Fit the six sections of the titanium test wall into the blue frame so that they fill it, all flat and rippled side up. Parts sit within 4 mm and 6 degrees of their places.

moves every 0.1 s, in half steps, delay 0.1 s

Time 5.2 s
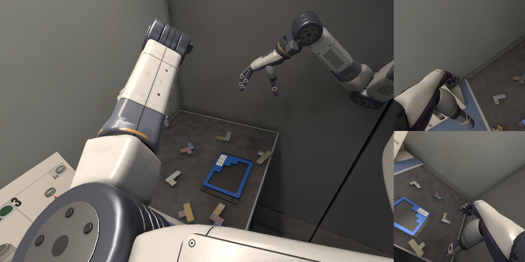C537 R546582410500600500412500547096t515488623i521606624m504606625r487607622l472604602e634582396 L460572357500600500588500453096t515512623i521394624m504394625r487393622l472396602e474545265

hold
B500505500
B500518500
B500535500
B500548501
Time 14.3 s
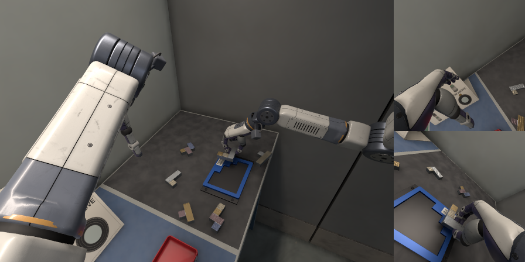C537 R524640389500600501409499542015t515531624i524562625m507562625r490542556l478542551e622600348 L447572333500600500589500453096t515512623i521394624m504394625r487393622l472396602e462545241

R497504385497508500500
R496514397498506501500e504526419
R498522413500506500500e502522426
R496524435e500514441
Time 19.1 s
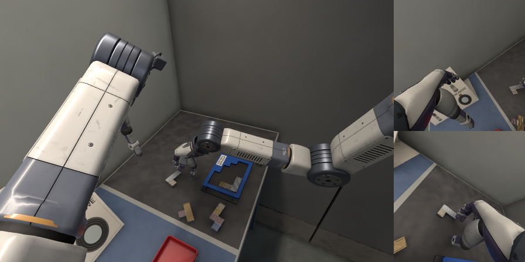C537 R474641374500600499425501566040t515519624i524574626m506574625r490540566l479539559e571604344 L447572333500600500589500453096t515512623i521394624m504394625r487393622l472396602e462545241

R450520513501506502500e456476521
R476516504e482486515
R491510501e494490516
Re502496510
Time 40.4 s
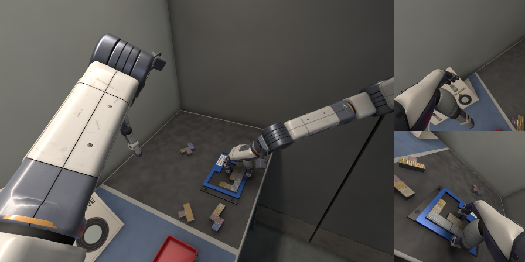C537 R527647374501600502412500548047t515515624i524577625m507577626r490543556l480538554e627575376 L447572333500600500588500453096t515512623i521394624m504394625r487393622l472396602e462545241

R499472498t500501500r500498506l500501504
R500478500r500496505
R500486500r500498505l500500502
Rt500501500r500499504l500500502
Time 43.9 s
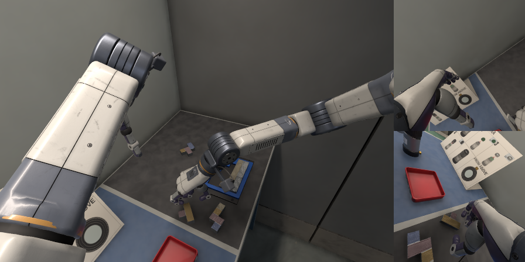C537 R481644339500600500402500479031t516515607i516578608m506544574r490540566l478539560e581589371 L447572333500600500589500453096t515512623i521394624m504394625r487393622l472396602e462544241

R484514487500492500500
R493508493
R498504501
hold
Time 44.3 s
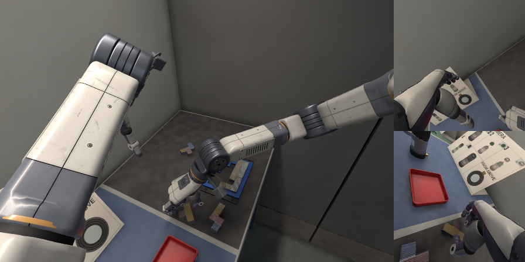C537 R478646336500600500404500474031t516515607i516578608m506544574r490540566l478539560e578589370 L447572333500600500589500453096t515512623i521394624m504394625r487393622l472396602e462544241

hold
hold
R503508498
R505518497
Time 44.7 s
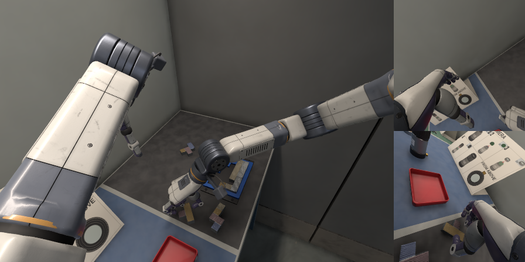C537 R478647336500600500404500474031t516515607i516578608m506544574r490540566l478539560e579590370 L447572333500600500588500453096t515512623i521394624m504394625r487393622l472396602e462544241

R503524498
R500524500
R500520500
R502518499
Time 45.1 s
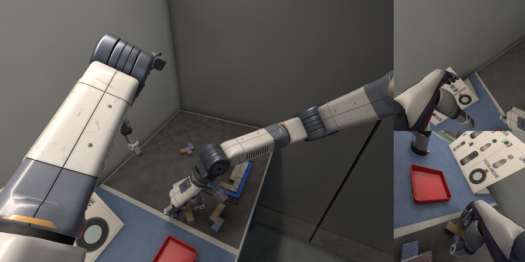C537 R478651336500600500404500474031t516515607i516578608m506544574r490540566l478539560e579591368 L447572333500600500589500453096t515512623i521394624m504394625r487393622l472396602e462544241

R500512500
hold
hold
R500500500
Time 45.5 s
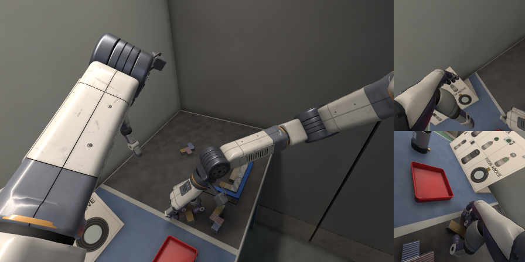C537 R478653336500600500404500474031t516515607i516578608m506544574r490540566l478539560e579591368 L447572333500600500589500453096t515512623i521394624m504394625r487393622l472396602e462544241

hold
hold
Rt501505499i501495499
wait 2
Rt500504500i499500500
Ri500501500
Rt500501500i501497500
Rt500501499i501495499m500500498r500500499l501500499
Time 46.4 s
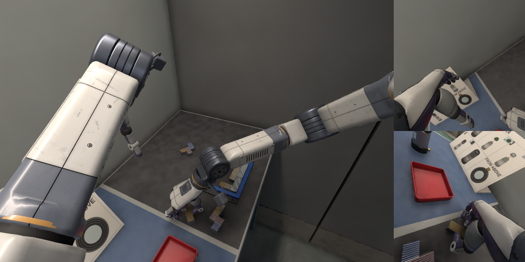C537 R478653336500600500404500474023t516521607i517575608m506544574r490540566l478539560e579591368 L447572333500600500589500453096t515512623i521394624m504394625r487393622l472396602e462544241

Rt500501499r500500498l501500498
Rt500502499m500500497
Rt500504499i500495499r500501498l500500498
Rt500505499m500500498r500501498
Rt501506499i501493499l500501498
Rt501507498i501493498m500500498r500500498
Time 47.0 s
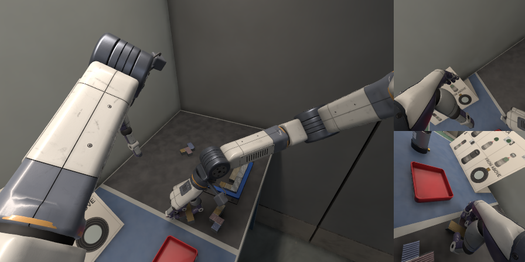C537 R478653336500600500404500474023t516520606i517573608m506544570r490541563l479540556e579591368 L447572333500600500589500453096t515512623i521394624m504394625r487393622l472396602e462544241

Rt501508498i501492497
R500498500
R500492500t500509498i501491497m500500499l500500499
R500484500
R501474502498502501500t501511497i502489497m500500499r500501499
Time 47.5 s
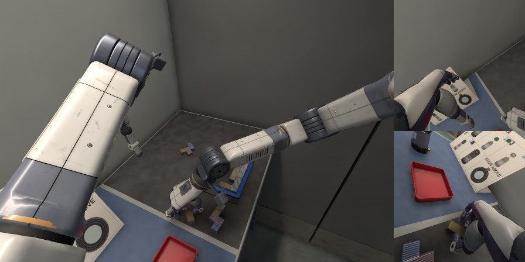C537 R478652336500600500404500474023t517520607i516573608m506544569r490541561l479540555e579591368 L447572333500600500589500453096t515512623i521394624m504394625r487393622l472396602e462544241

R511468512500506500500
R523462526500512500500t501512496i502488496m500500499r500501498l500500499
R541462547500522500500
R556466566500532500500t501514496i502487495m500500498
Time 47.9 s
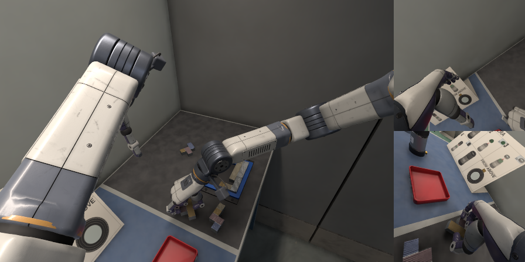C537 R481646339500600500402500479023t517520607i517573608m506544568r490542560l478540554e584589371 L447572333500600500589500453096t515512623i521394624m504394625r487393622l472396602e462544241

R570480583500538500500
R578492590500542500500t501515495i502486494l500501499
R581500595500544500500
R583500593499546498500t500516495i502485494m500501499r499500499
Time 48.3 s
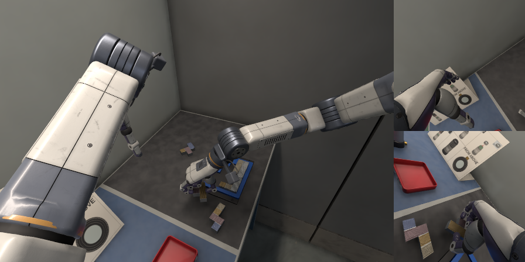C537 R494643354500600500400500503023t517520607i517573608m506544566r490542559l478541554e600586375 L447572333500600500588500453096t515512623i521394624m504394625r487393622l472396602e462544241

R583500593499546498500t501517494i503484493
R580500593500544500500
R574502585502540499500t501518494i503483493m500500499r500501499l501500499
R566502576502534499500e553466509
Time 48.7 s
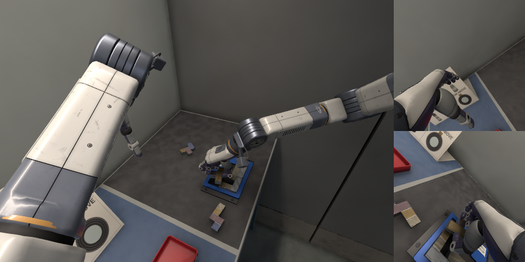C537 R509643372499600499405500532024t517520607i517573608m506545565r490542558l478541553e615580377 L447572333500600500588500453096t515512623i521394624m504394625r487393622l472396602e462544241

R549508556502526499500t501519493i503482492r500501498e536476506
R533512540500518500500e522486504
R515510518500510500500t501521492i503481491m500500499l500500499e509498499
R506506508e502500499
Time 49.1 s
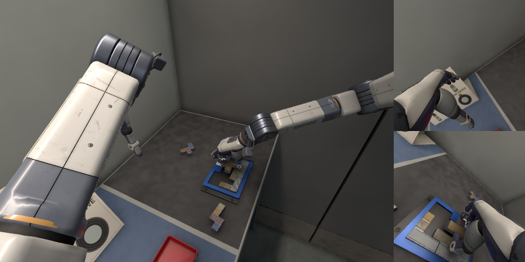C537 R518645382500600500412500547023t517520607i518573608m506545565r490543557l479541552e620576378 L447572333500600500589500453096t515512623i521394624m504394625r487393622l472396602e462545241

hold
hold
hold
Ri503480491m500500499l502498502
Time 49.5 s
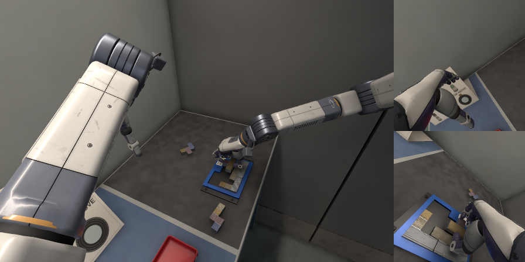C537 R518645382500600500412500547023t517520608i517573608m506545564r490543557l478541551e620576378 L447572333500600500589500453096t515512623i521394624m504394625r487393622l472396602e462545241

hold
Ri504480491l501498502
Rl501498502
hold
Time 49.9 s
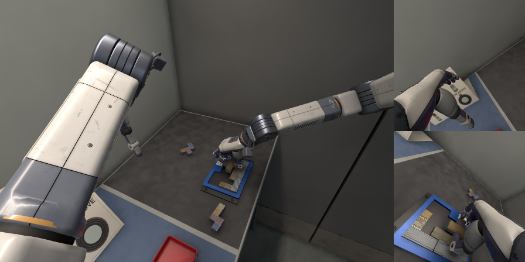C537 R518645382500600500412500547023t517520608i518573608m506545563r490543557l479539553e620576378 L447572333500600500589500453096t515512623i521394624m504394625r487393622l472396602e462545241

hold
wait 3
R500500500500502497500
R498504501499504496500
R498508501499504496500
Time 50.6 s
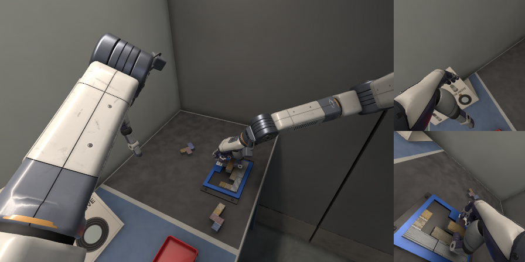C537 R518645382501600500412501548023t517520608i518573608m506545563r490543557l480538554e620577378 L447572333500600500589500453096t515512623i521394624m504394625r487393622l472396602e462545241

R499512498
R500512497
R502512496
R503510498
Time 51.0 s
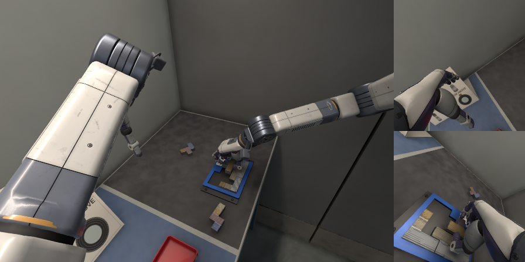C537 R518647382502600499413502549023t517520608i518573608m506545563r490543557l480538554e619578377 L447572333500600500589500453096t515512623i521394624m504394625r487393622l472396602e462545241

R502508499
R500506500
R500506500
hold
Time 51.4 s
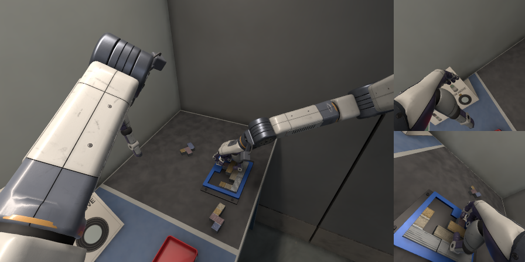C537 R518649382502600500413502549023t517520608i518573608m506545563r490543557l480538554e619579376 L447572333500600500589500453096t515512623i521394624m504394625r487393622l472396602e462545241

hold
hold
R500500500
R501502502501502502500
R503502500
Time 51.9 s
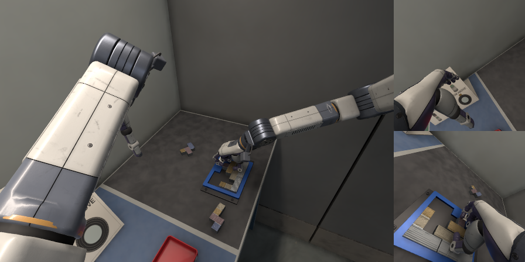C537 R518650382502600500413502549023t517520608i518573608m506545563r490543557l480538554e619579376 L447572333500600500589500453096t515512623i521394624m504394625r487393622l472396602e462545241

R503500500
R503500500
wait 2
Rt501516495i502484494l499500500
Rt500506498i500494498l500500501
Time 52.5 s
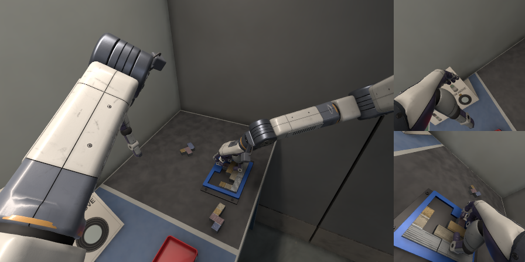C537 R518650382501600500413501550023t517520608i518573608m506545563r490543557l480538554e620579376 L447572333500600500589500453096t515512623i521394624m504394625r487393622l472396602e462545241

Rt500499500i500501500l501500500
Rt499496500i500503500l501500500
Rt499495501i500505500
Rt498495501
